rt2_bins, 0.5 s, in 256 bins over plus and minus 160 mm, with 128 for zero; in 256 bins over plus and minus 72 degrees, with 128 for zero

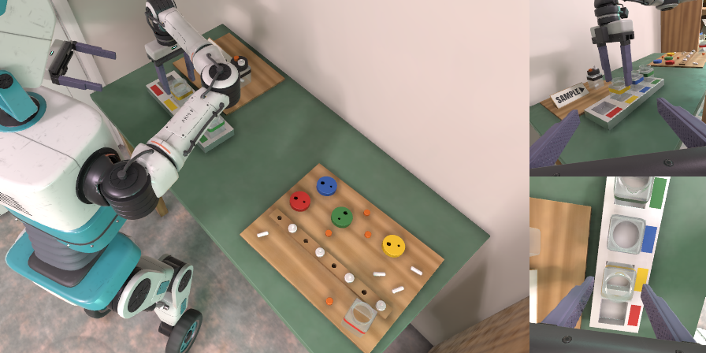R 517 -13 93, 0 0 -100, -91 42 0, 78. L 444 202 118, 33 -92 -21, -94 -33 0, 128. Base. Camera -199 -640 996, 48 23 -84, 43 -90 0

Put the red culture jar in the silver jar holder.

0 105 90 150 128 128 129 99 128 128 128 128 128 128 0 128 128 128
